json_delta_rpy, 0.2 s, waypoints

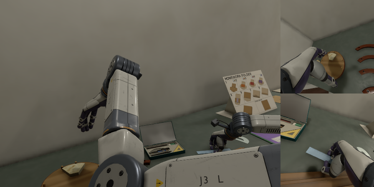R 379 -442 757, 22 18 -96, 54 -84 -3, 11, tips 18 28 106, 18 64 108, 6 44 69, -10 41 61, -21 40 55. L 649 6 1017, 0 0 -100, -100 0 0, 96, tips 15 12 123, 21 -106 124, 4 -106 125, -13 -107 122, -28 -104 102. Base. Camera 232 476 1296, 48 -84 -26, -87 -49 -4

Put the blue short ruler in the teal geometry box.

{"right": {"position": {"x": 1.7, "y": 0.5, "z": 5.0}, "grip": 0.08, "thumb": {"thumb_x": -0.1, "thumb_y": 1.7, "thumb_z": -1.2}, "index": {"index_x": 0.2, "index_y": -3.7, "index_z": -1.2}, "middle": {"middle_x": 0.0, "middle_y": 0.0, "middle_z": 0.3}, "ring": {"ring_x": -0.1, "ring_y": 0.0, "ring_z": -0.1}, "little": {"little_x": 0.4, "little_y": 0.1, "little_z": -0.2}}, "left": {"position": {"x": 0.2, "y": -0.2, "z": -0.1}}, "base": {"forward": 0.0, "left": 0.1, "turn_left": 0.0}}
